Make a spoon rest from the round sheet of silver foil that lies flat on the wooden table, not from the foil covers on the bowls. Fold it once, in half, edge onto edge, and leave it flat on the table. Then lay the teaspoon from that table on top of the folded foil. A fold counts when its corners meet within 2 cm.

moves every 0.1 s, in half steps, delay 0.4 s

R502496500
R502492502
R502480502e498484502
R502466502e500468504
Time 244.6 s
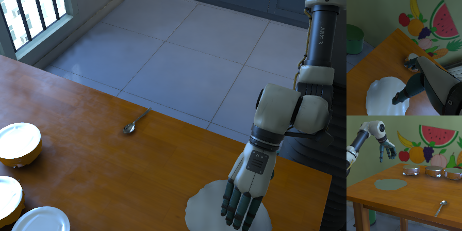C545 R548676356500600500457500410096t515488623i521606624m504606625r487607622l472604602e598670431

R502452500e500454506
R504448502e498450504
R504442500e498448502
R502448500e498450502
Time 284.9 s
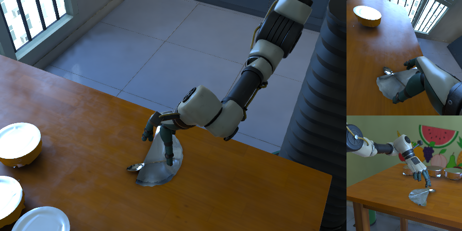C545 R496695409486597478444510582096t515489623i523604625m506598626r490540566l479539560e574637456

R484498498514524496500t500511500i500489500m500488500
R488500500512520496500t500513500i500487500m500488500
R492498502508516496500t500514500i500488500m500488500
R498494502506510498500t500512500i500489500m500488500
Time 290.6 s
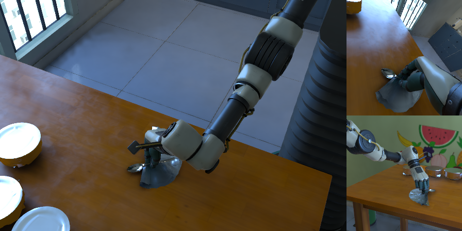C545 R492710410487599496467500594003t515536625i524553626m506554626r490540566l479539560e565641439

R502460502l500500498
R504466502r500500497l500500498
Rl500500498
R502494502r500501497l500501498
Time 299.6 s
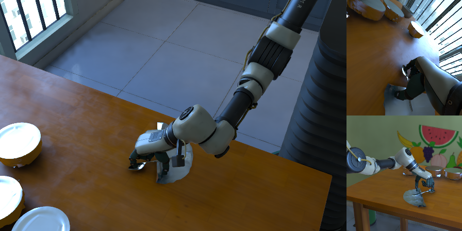C545 R490710404493600501402493521045t515503624i515584625m506543574r490540566l479539560e572657458

R500488506490536504500t500511500i500489500
R500492506490536504500t500510500i500495500
R502492506490538506500t500509500i500496500
R502492506490536506500t500499500
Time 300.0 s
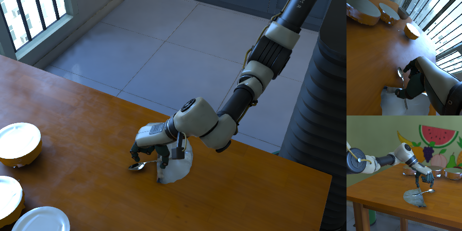C545 R490703405492600499404493528034t515511624i515576625m506543574r490540566l479539560e572657459

R502492506490536506500t500502499i500492498m500500499r500500499l500500499
R500492506490536504500t500501500i500499500m500501500r500500501l499500500
R500494506490538504500t500507499i500496499m500500499r500500499l500500499
R500492506490538504500t500503501i499503501m500500501r500500501l500500501
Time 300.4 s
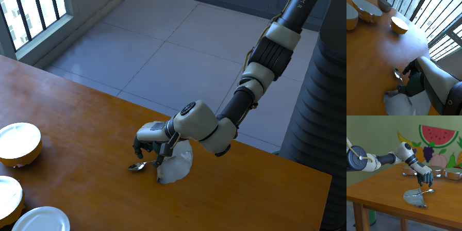C545 R490702406488599495415492553018t515522624i515569625m506543574r490540566l479539560e572655456

R502494506490536506500t500502500i500499500
R500492506490536506500t500504499i500495499m500500499r500500499l500500499
R502492508490538504500t500501500i500501500m500501500r500501500l501500500
R500492506490534504500
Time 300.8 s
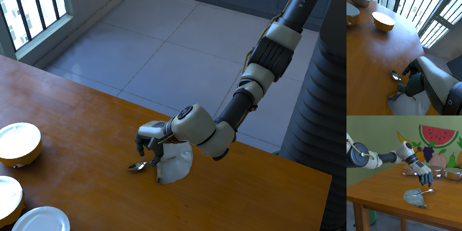C545 R489701407483598491433495574014t515525624i516565625m506543573r490540565l479539559e570653451

R500494504494522504500m500500501r500500501l500500501
hold
hold
hold
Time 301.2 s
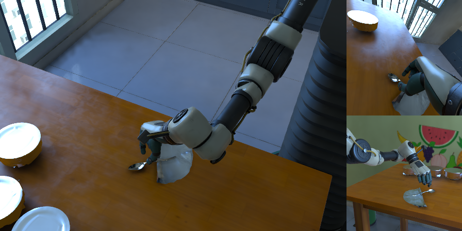C545 R489701408477597489455499589011t515527624i516564625m506544573r490540565l479539559e569650447

hold
R504496500
hold
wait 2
R502524504500502500500
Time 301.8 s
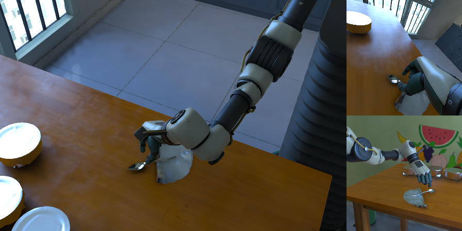C545 R488700408474596489461500592014t515526624i515567625m506543574r490540566l478539560e568648446

R502548506500504500500
R502548506
R502530502
R502512502
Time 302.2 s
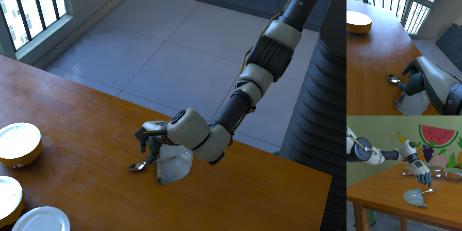C545 R488701408474596489461500592014t515526624i515567625m506543574r490540566l478539560e568648446

hold
hold
R502498500t500503500i500499500
R500498500t500507499i500495499m500500498r500500498l501500498
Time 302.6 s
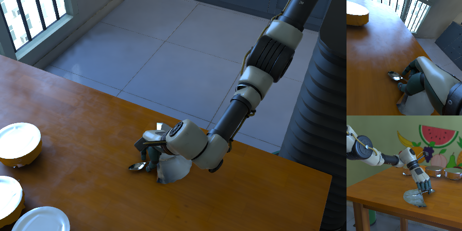C545 R488710409474596490462500593014t515526624i515567625m506543574r490540566l478539560e568646444

Rt501511498i501491498m500500497r500500497l501500497
Rt501512497i501490497m500500497r500500497
Ri501492498m500500497r500500497l501500497
Rt500505499m500500497r500500497
Rm500500497r500500497l501500498
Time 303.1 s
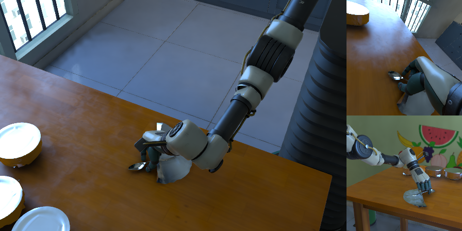C545 R488710408474596489462500593011t515528624i516566625m506543574r490540566l479539560e568646443

Rt500500501i500501501m500500497r500500497l500500498
R504488500t500498501i499503501m500500497l500500498
R502482500i499502501m500501498r500501498l500501499
R502478502i500500501
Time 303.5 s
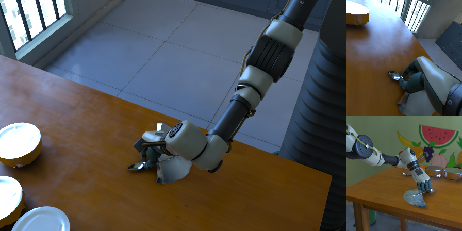C545 R488711409475596490462500593000t516538622i517556623m506543570r490540562l479539556e568646443

R502474502t500501500i500499500r499502500l500501500
R502468502t500501501i500500501m500499508r500500507l500499506
R502466500i500499501
R502478502t500501501r500499506
